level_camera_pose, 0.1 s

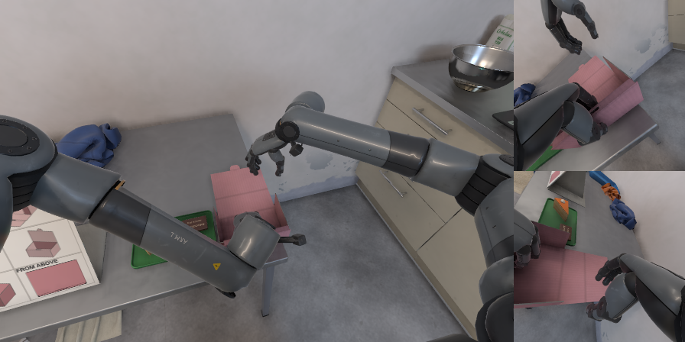R 30 510 483, 13 99 -2, -94 13 30, 48, tips 17 16 123, 27 80 124, 6 82 124, -16 84 121. L -7 591 304, 1 100 -5, 21 -5 -98, 7, tips 17 -35 122, 24 -58 124, 6 -58 123, -13 -57 120. Base. Camera 1423, 0 73 69, 100 0 0
R508627371513599498406513530048t500500500i500500500m500500500r500500500 L498648326501600495521495402007t500500500i500500500m500500500r500500500 B500500500

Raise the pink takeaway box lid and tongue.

R504627375513599495412514546052t500494500i500503500m500501500 L496649325501600495518494402000t505469485i498521491m500509496r500502499
